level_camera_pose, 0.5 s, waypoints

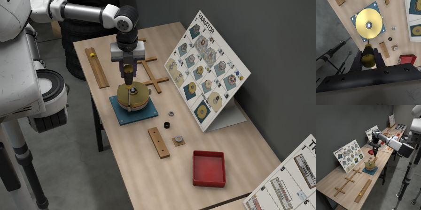R -80 899 1024, 0 100 1, 99 0 12, 31. Base. Camera 1982, 2 72 70, 100 -3 0
R480725506500600501599500512031 B500500500

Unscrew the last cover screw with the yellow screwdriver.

R480725506500600500527500596000
